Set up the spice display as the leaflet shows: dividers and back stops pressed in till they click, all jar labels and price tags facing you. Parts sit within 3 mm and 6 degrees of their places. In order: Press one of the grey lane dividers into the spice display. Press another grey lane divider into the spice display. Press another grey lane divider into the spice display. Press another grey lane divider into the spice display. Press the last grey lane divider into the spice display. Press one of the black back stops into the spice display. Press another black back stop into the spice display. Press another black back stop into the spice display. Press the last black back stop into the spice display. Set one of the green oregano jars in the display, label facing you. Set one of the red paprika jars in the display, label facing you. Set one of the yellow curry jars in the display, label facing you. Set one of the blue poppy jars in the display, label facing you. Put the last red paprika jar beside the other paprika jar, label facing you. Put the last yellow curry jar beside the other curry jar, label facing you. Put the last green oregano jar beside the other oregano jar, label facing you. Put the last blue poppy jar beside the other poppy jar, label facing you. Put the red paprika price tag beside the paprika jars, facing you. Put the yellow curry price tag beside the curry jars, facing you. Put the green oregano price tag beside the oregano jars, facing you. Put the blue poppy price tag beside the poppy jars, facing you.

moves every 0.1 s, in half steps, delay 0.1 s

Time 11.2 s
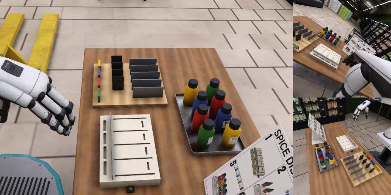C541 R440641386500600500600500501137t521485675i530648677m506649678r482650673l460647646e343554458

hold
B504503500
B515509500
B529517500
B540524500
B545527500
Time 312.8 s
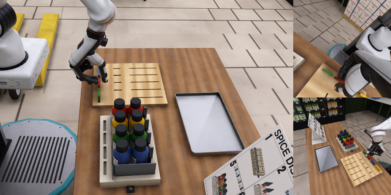C541 R461690487534594503406534490013t520528677i529561667m507563665r486557594l470555585e390554509

R497514500
R500510500
R500508500
R503506500
hold
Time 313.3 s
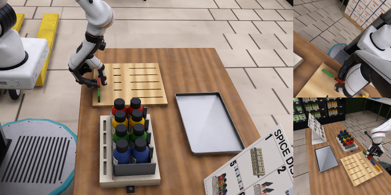C541 R460693487535594504407535490013t520528677i529561667m507563665r486557594l470555585e392555509

R502500499
hold
hold
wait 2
Rt502512500
hold
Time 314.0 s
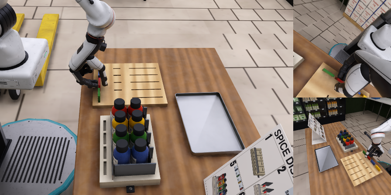C541 R461693487535594504407535490013t520528677i529561667m507563665r486557594l470555585e392555509

hold
Rt500504499
Rt500502499i500499499
Rt500501500
Rt500500501i500498498
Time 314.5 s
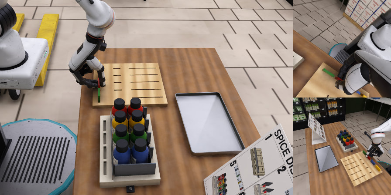C541 R461693487535594504407535490004t522537677i529562668m507563665r486557594l470555585e392555509

Ri500497498
Rt501500501
hold
hold
hold
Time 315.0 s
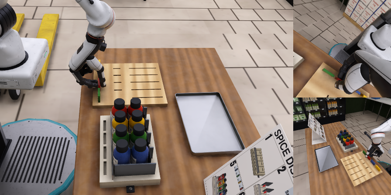C541 R461693487535594504407535490005t522535679i529560666m507563665r486557594l470555585e392555509

R498496501
R498492501
R500488500
R499486498
R499486498
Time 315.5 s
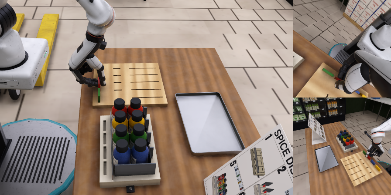C541 R461691487535594504407535490005t522535679i529560666m507563665r486557594l470555585e391555509

R500488500
R500490500
R500490500
hold
hold
